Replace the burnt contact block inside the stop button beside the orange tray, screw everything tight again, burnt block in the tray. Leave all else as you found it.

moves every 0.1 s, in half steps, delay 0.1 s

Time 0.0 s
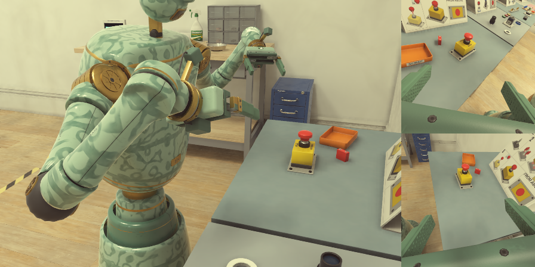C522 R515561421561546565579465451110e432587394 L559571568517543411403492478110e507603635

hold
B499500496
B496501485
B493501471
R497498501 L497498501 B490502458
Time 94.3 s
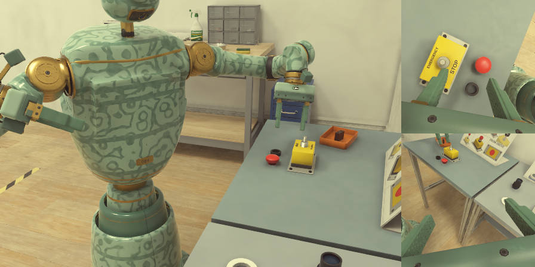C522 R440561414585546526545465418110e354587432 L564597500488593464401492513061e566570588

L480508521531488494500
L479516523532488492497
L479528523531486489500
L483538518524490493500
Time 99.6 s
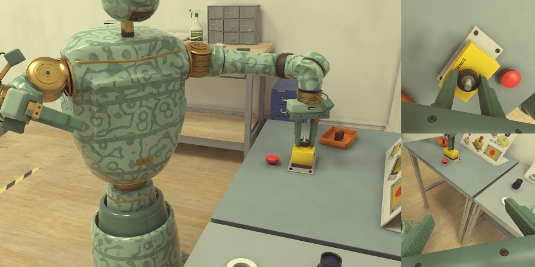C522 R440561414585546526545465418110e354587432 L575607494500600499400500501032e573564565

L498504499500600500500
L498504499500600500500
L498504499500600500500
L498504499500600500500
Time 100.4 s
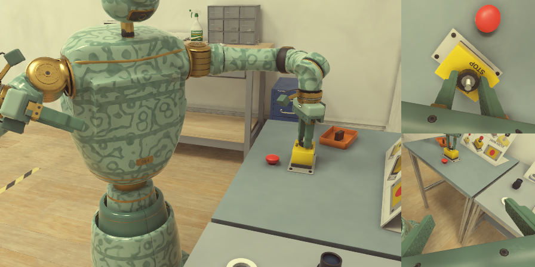C522 R440561414585546526545465418110e354587432 L575607494500600499494501600032e573559566

L498504499500598500500
L498504499500592500500
L498504499500560500500
hold
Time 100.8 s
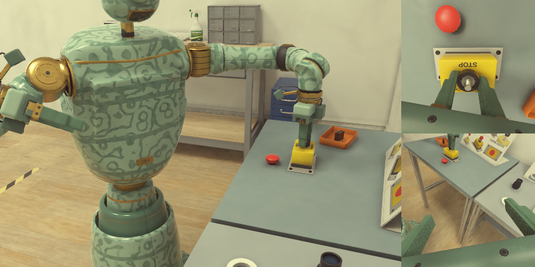C522 R440561414585546526545465418110e354587432 L575607494500600499558501581032e573557566

hold
hold
L498504499500502500510
hold
hold
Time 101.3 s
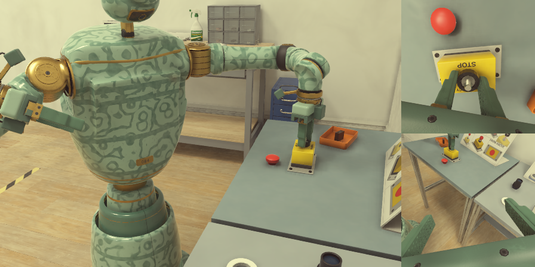C522 R440561414585546526545465418110e354587432 L575607494500600499562501579042e573557566

hold
L499498502500474500500
L500498500500432500500
L500496500500402500500
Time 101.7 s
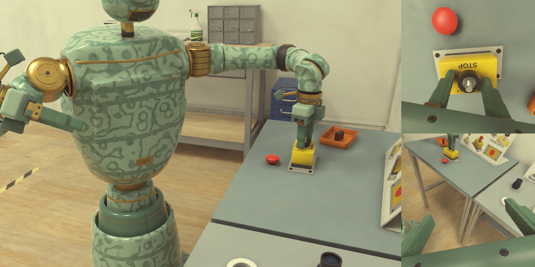C522 R440561414585546526545465418110e354587432 L575607493500600499556501583042e573557566

L500496500500394500500
L499496502500392500500
L500498500500392500500
L500500500500392500500
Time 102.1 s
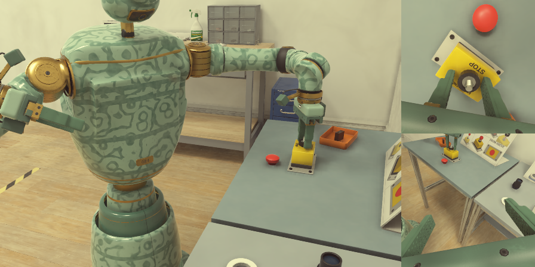C522 R440561414585546526545465418110e354587432 L575607493500600499481501598042e573559565

L499500502500394500500
L499500502500394500500
L499500502500392500500
L500498500500392500500
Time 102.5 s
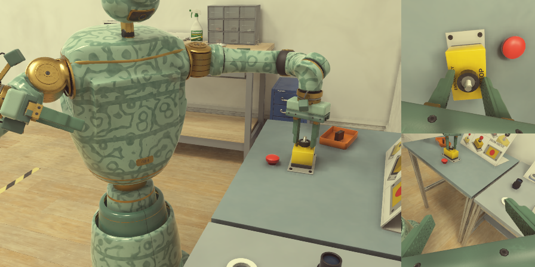C522 R440561414585546526545465418110e354587432 L575607493499600499415500553042e573562565

L498498499500392500500
L500500500500394500500
L500500500500394500500e497522496
L500500500500392500500
